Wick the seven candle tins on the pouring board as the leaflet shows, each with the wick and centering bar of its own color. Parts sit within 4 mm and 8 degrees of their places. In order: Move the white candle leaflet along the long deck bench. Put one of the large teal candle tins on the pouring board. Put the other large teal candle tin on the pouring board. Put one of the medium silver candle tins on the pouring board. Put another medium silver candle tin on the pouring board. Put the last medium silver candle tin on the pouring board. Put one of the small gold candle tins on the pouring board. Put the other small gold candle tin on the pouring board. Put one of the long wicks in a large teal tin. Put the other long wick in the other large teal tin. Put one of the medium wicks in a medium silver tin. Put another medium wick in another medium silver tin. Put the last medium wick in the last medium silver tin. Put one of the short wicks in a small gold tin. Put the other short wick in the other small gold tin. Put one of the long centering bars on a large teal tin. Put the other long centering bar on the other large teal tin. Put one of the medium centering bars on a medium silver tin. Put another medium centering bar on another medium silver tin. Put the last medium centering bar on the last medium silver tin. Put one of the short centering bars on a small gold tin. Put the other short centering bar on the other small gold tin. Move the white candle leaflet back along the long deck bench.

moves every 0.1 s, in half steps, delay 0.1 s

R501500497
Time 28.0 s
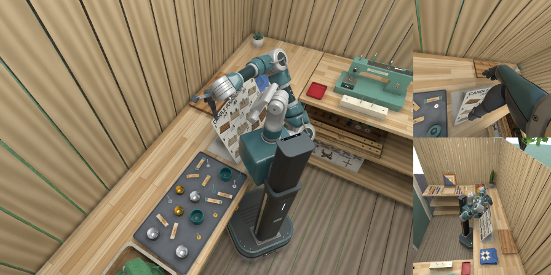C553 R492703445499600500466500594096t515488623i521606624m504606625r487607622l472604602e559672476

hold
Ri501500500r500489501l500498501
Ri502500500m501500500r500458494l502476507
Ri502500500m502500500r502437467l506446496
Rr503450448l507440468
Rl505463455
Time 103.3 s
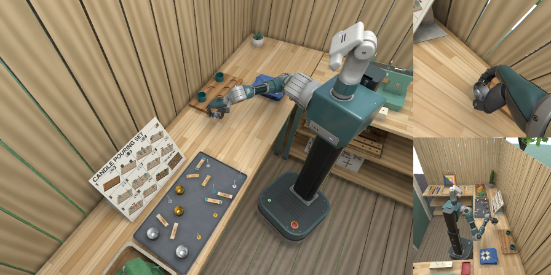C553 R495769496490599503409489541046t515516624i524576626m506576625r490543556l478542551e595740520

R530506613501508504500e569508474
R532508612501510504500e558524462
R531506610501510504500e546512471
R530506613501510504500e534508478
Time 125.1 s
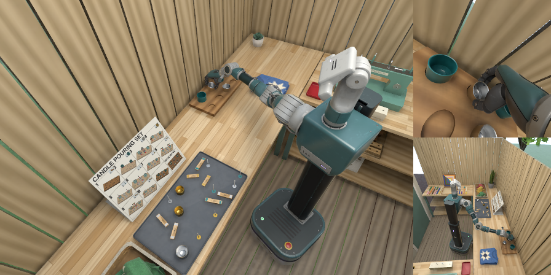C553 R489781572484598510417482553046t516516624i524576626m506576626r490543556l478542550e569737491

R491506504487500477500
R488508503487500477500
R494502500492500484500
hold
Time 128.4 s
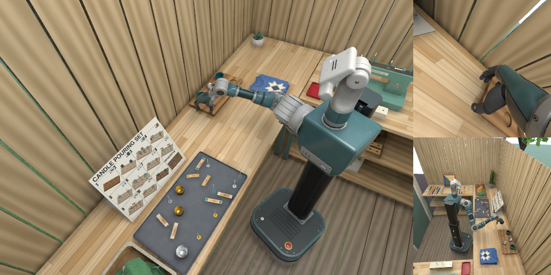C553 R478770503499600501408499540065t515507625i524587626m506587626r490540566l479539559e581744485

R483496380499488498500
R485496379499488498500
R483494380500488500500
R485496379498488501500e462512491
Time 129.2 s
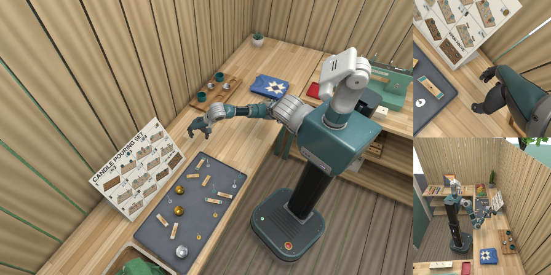C553 R472769455500600501403500525065t515507625i524587626m506587626r490540566l479539559e569750480

R485494379498488501500
R487496380497488499500
R486494378498488501500
R485496379500488500500
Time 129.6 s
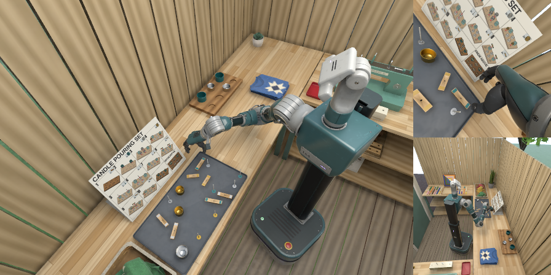C553 R468768431500600500402500517065t515507625i524587626m506587626r490540566l479539559e556753475

R485494379500488500500e421506454
R485496381500488500500
R487494380498488501500
R489494380497488499500
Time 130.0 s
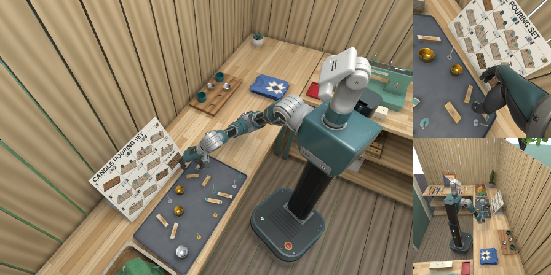C553 R465767408500600501400500509065t515507625i524587626m506587626r490540566l479539559e539754465

R489494380498488501500
R487494380498488501500
R487494380498488501500
R487494380498488501500
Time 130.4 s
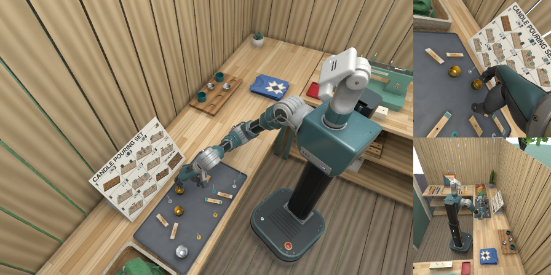C553 R462766383500600500400500501065t515507625i524587626m506587626r490540566l479539559e527757448

R490494381500488500500
R490494381500490500500
R488494382498492501500
R488494382499492503500
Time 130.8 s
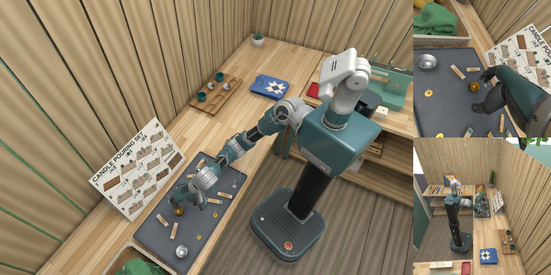C553 R459766359501600501400501494065t515507625i524587626m506587626r490540566l479539559e519756428

R488494382499494503500
R490494381
R489496386498498501500
R490498394e479458425
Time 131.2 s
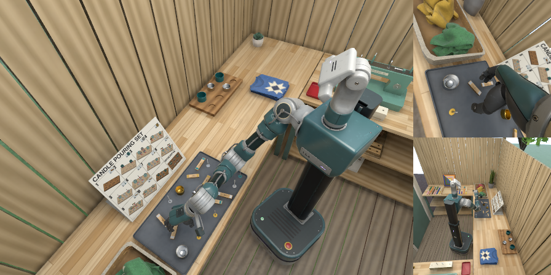C553 R455765336500600500400500491065t515507625i524587626m506587626r490540566l479539559e516752407

R493506417e475458448
R497512448e486474469
R500514474
R501508491
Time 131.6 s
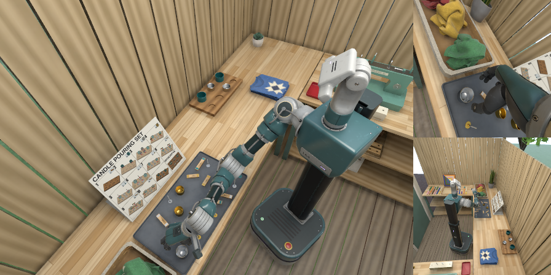C553 R454767320500600500400500491065t515507625i524587626m506587626r490540566l479539559e512745395

hold
hold
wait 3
R505498502
R506498504
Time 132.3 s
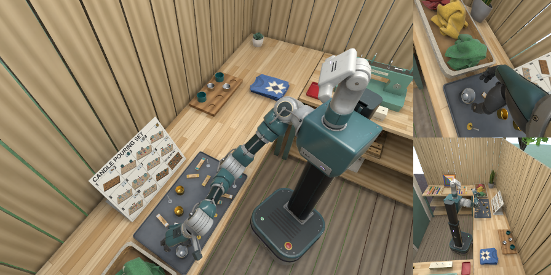C553 R453768320500600500400500491065t515507625i524587626m506587626r490540566l479539559e512745394

hold
hold
hold
R504516499
R505536496
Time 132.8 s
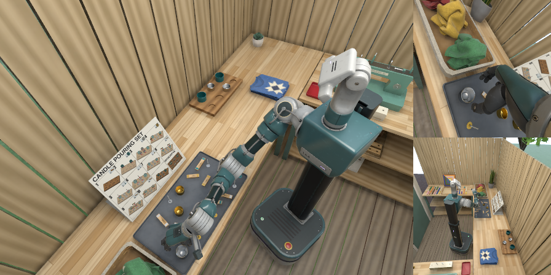C553 R454768320500600500400500491065t515507625i524587626m506587626r490540566l479539559e513745395

R505560496
R503570497
R504564499
R504550499
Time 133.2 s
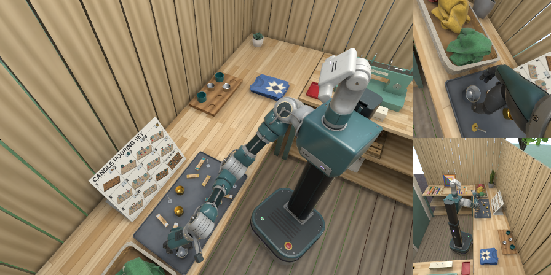C553 R454778320500600500400500491065t515507625i524587626m506587626r490540566l479539559e515748395

R504534499
R503526501
R503512501
R503504501
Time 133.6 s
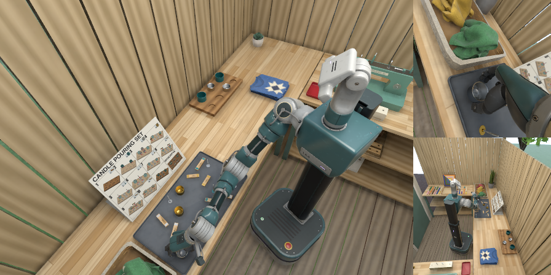C553 R454786320500600500400500490065t515507625i524587626m506587626r490540566l479539559e517750396

hold
hold
Rt500504500i500496500m500495500
hold
Rt500504500i500496500m500495500
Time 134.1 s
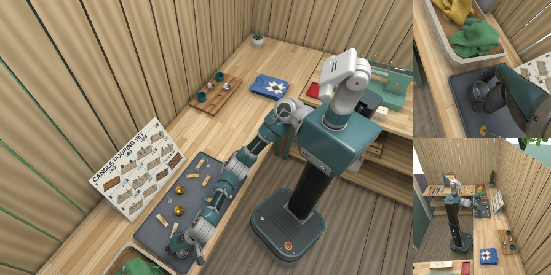C553 R454787320500600500400500491061t515509625i524585626m506585626r490540566l479539559e517750396

Rt500504500i500496500m500495500
Rt500504500i500495500m500494500
Rt500504500i500495500m500494500
Rt500504500i500494500m500494500
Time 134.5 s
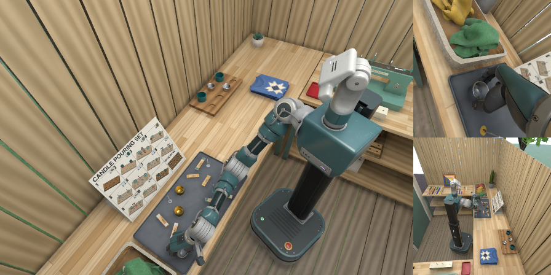C553 R454787320500600500400500491050t515514625i524579626m506578626r490540566l479539559e517750396

Rt500499500i500494500m500499500
R502490499i500494500
R502476499t500503500i499499500m500497499
R502458499t500510499i499498499m500495498r500500498l500500499
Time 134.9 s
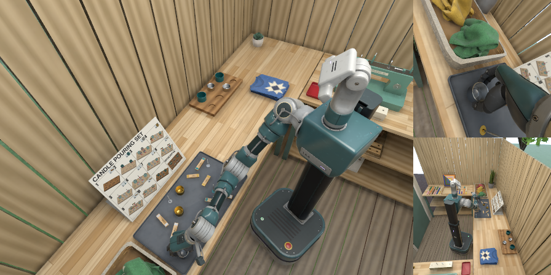C553 R454786320500600500400500491048t515512625i524574626m506576626r490540566l479539559e517750396

R503446501t501512499i499497499m500494499r500500497l500500497
R503452501m500495499r500500497
Ri500496499r500500497l501500497
Rt500510499r500500497
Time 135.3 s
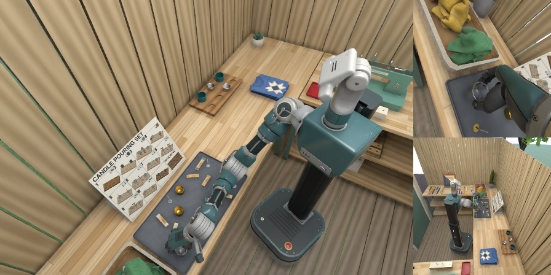C553 R454777320500600500400500491046t515514625i524575625m506575626r490540563l479539557e516748395

Rl501501498
R504498499r500500497l500500498
hold
Rr500501497l500500498
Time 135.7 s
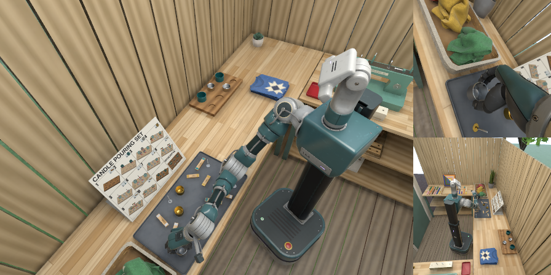C553 R454777320500600500400500491046t515514625i524575625m506575625r490540559l479540554e516748395

R503486503
R504464509e485490506
R506444532r500501499l500501499
R514438563
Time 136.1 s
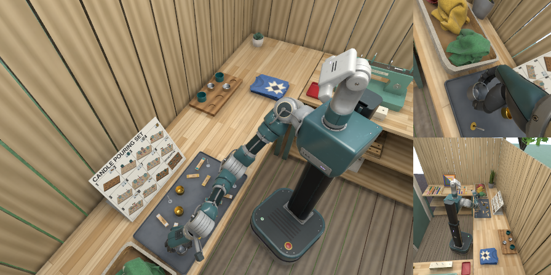C553 R454773321500600500400500491046t515514625i524575625m506575625r490541557l479540552e515747396

R520448593
R524466609r499501499l500501499
R523482613503502501500
R524494615
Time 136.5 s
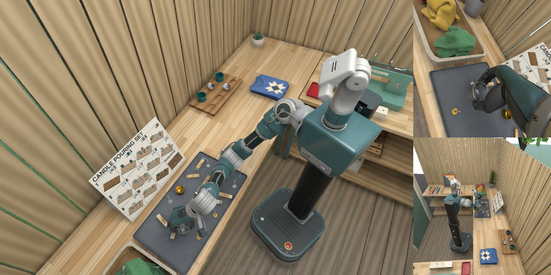C553 R458764339499600499400499491046t515514625i524575625m506575625r490542556l478541551e513750409

R525498617501502502500
R525502619501502502500e521510612
R525502617501504502500e526502615
R525502617503504501500
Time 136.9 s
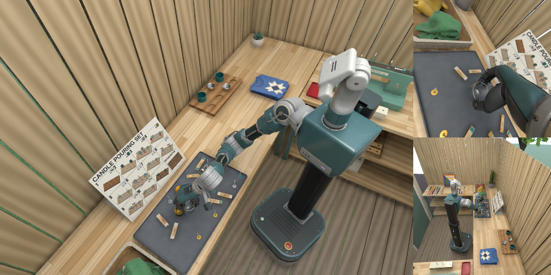C553 R463763363497600500400497492046t515514625i524575625m506575625r490542556l478542551e517754430

R527502616503504501500
R525502617
R525502617501504502500
R525502617501504504500
